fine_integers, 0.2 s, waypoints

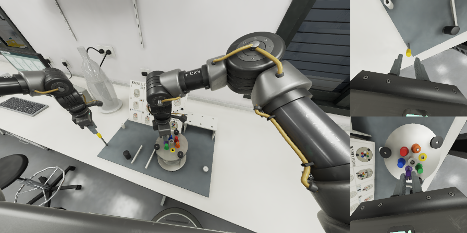R 448 91 208, 0 -1 -100, -96 -29 0, 16. L 473 482 182, 0 0 -100, -81 -59 0, 32. Base. Camera 130 9 682, 69 7 -72, 10 -99 0
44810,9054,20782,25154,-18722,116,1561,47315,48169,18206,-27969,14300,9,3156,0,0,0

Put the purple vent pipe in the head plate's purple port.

44774,8947,18904,25148,-18717,112,35,47308,48201,16132,-27972,14303,27,3156,0,0,-3
